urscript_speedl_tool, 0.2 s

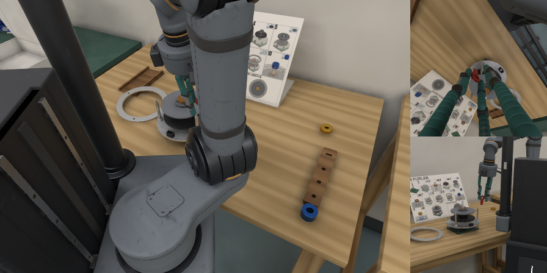R -47 438 569, 9 98 16, -51 18 -84, 36. Base. Camera 631, -4 70 71, 100 6 0

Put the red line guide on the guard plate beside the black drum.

speedl(in_tool([-0.214, 0.083, -0.033, 0.12, 0.01, 0.01]), a=5)
rq_move(189)
set_base([0.000, 0.000, 0.00])
